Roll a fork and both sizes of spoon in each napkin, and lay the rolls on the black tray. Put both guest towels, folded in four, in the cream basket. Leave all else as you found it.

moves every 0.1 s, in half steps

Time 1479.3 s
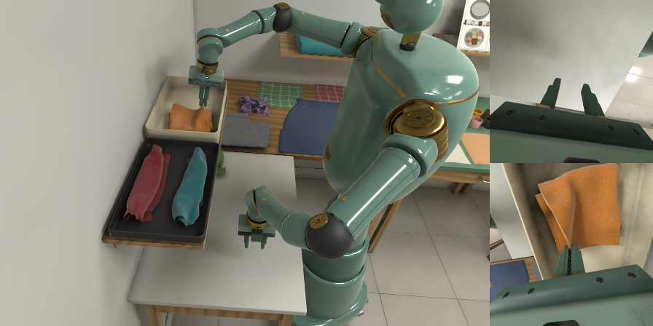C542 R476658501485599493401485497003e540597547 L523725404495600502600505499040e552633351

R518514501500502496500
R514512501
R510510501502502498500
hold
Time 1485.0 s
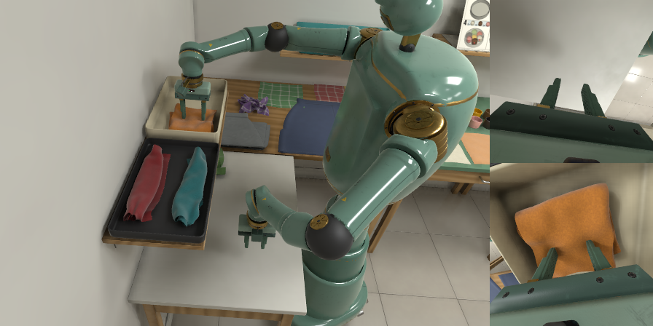C542 R468666492495599490400496508056e534605526 L523725404495600502600505499040e552634350

R499504488
R499504490
R500504492
R499504490
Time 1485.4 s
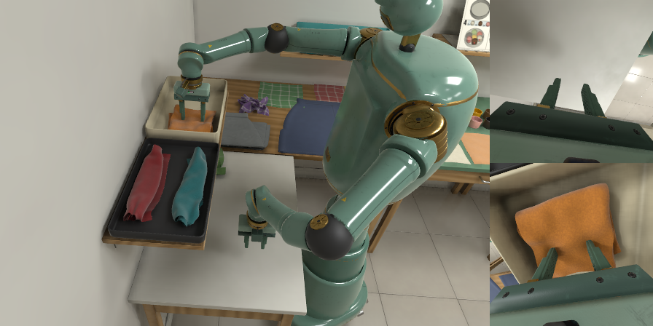C542 R467666491495599491400496508056e534605524 L523725404495600502600505499040e552634350

R499504486
R499504486
hold
R500504496
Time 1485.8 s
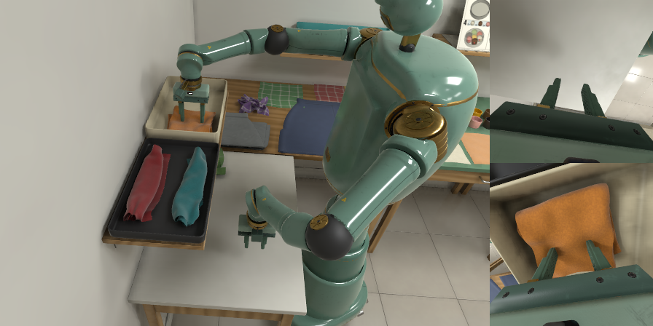C542 R467666489495599491400496508056e534606522 L523725404495600502600505499040e552634350

hold
hold
R502498496
R502490498
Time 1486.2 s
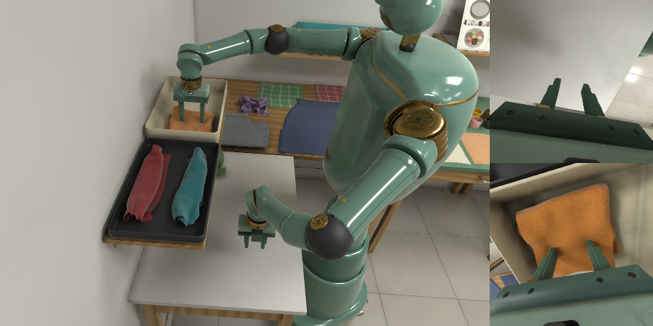C542 R467665488495599491400496508056e534606521 L523725404495600502600505499040e552634350

R502484498
R504480500498500500500
R504476500
R502472504
